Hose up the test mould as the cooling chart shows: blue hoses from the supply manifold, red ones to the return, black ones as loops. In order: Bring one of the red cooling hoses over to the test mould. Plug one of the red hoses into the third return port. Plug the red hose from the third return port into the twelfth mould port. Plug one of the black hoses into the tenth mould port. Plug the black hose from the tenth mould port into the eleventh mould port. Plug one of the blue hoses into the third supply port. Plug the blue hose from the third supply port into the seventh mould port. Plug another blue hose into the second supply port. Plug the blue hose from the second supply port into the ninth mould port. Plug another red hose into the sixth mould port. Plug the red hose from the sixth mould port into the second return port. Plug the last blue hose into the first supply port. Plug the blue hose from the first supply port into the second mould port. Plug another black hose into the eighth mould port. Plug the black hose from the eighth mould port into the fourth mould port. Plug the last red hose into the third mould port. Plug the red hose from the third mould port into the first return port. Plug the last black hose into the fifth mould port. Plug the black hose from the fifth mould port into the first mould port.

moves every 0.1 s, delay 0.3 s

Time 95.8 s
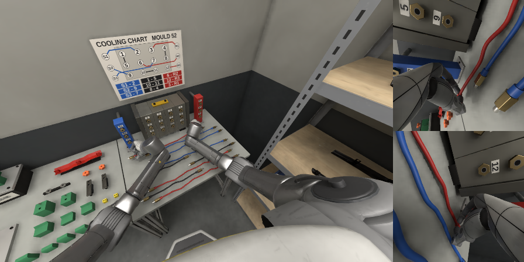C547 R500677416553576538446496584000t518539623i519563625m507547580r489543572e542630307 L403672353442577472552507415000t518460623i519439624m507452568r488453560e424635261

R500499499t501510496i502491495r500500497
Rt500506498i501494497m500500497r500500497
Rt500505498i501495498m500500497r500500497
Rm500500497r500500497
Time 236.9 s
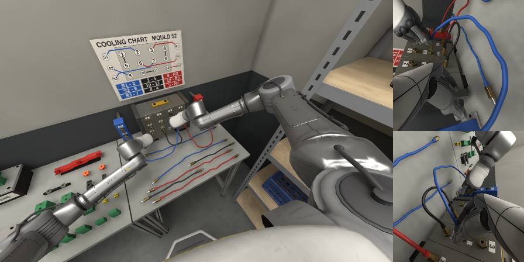C547 R462645393476574563411510456000t518541623i519562624m507548569r489546561e566562346 L415664369451575544433500425011t516469622i518429624m507453580r489457571e383621253

R499499501
hold
R499498501
hold
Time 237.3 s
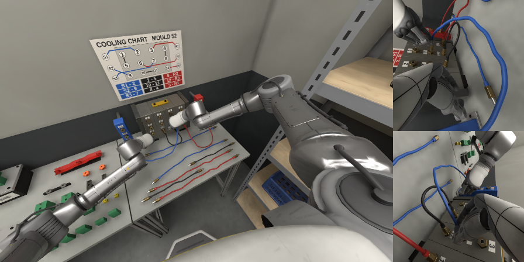C547 R461645393476574563411510456000t518541623i519562624m507548569r489546561e565562346 L415664369451575544433500425011t516469622i518429624m507453580r489457571e383621253

R499499501
R498499501t501507497i501492496
R498499501t501507498i501493497
R500499498t501508497i501492496m500501499
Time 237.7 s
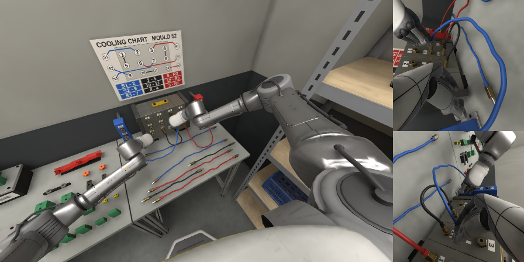C547 R461645394476574563411510456000t518541623i519562624m507548569r489546561e565562346 L415664369451575544433500425011t516469622i518429624m507453580r489457571e382621253

R501500498i501492497r500501499
Rt501508497
Rt501508497
hold
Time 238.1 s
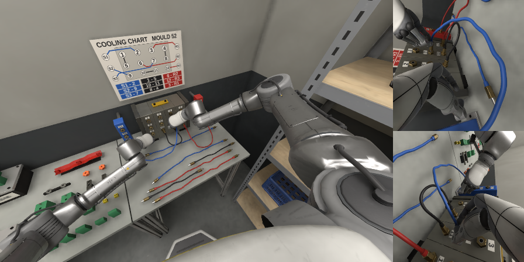C547 R461645394476574563411510456000t518541623i519562624m507548569r489546561e564561347 L415664369451575544433500425011t516469622i518429624m507453580r489457571e382621254

hold
Rt501506498i501494497
Rm500500501r500499501
hold
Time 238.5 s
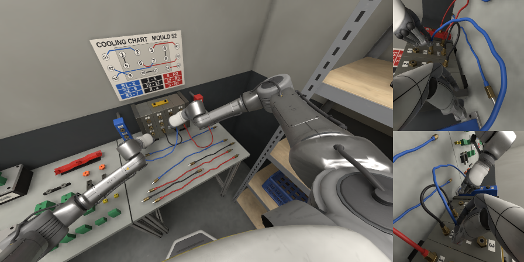C547 R461645394476574563411510456000t518541623i519562624m507549569r489546561e565562346 L415664369451575544433500425011t516469622i518429624m507453580r489457571e383621253

hold
R500499499t501510497i501491496m500499501
R499499500t501512495i502488494
R499499501t501512495m500500499
R499499502t502515494i503486493r500501499
R498500502t502517493i503483491
R498500503t502519491i503481489
R498500503t503522490i503479488
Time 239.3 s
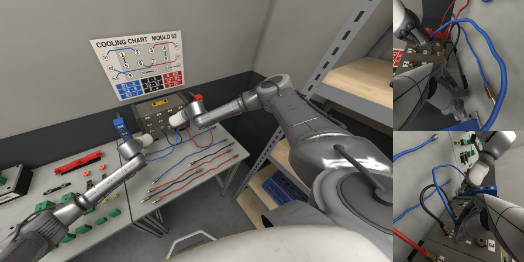C547 R460645394476574563411509456000t518541623i519562624m507548569r489546561e564561347 L415664369451575544433500425011t516469622i518429624m507453580r489457571e382621254

R499500503t503524488i504477486
R499500503t503525487i505477485m500500499
R499499504t503525487
R498499504t503525487
